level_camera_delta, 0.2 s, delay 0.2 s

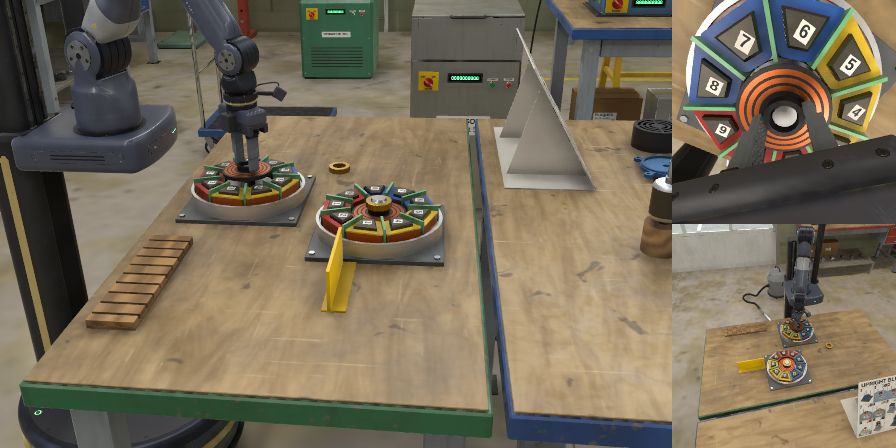R -203 553 1472, 1 100 0, 65 -1 -76, 41. Base. Camera 641, -1 43 90, 100 3 0

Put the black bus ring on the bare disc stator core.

R500527500500500500492 B500500500
